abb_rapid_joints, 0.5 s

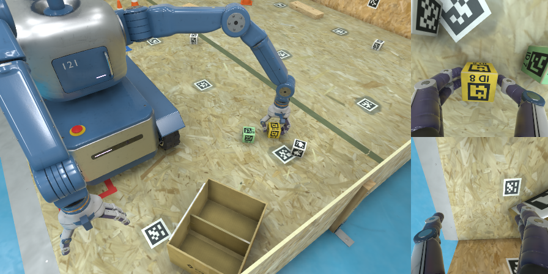R joints 135 -11 93 12 -41 -91, 558 -160 230, 0 0 -100, 0 100 0, 126, tips 0 -75 146, 12 74 147, -12 74 147. L joints 106 56 61 -20 -39 12, 427 639 44, 0 0 -100, -62 -78 0, 58, tips 0 38 145, 12 -37 147, -12 -37 147. Torso joints 19. Camera 946 -107 881, -56 40 -72, 57 82 1
T_ROB_R: MoveAbsJ [134.6,-11.1,93.0,11.7,-40.5,-90.6], vmax, fine, tool0;
T_ROB_R: g_MoveTo 126.1;
T_ROB_R: Set_thumb [0.0,-74.9,145.6];
T_ROB_R: Set_index [11.5,73.6,146.7];
T_ROB_R: Set_middle [-11.5,73.6,146.7];
T_ROB_L: MoveAbsJ [105.9,55.8,61.5,-19.9,-38.6,12.4], vmax, fine, tool0;
T_ROB_L: g_MoveTo 57.9;
T_ROB_L: Set_thumb [0.0,38.0,145.4];
T_ROB_L: Set_index [11.5,-37.0,146.6];
T_ROB_L: Set_middle [-11.5,-37.0,146.8];
Set_torso [19.3];

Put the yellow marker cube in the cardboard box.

T_ROB_L: g_MoveTo 32.4;
T_ROB_L: Set_thumb [0.0,15.2,140.1];
T_ROB_L: Set_index [11.5,-19.3,143.3];
T_ROB_L: Set_middle [-11.5,-18.8,143.5];
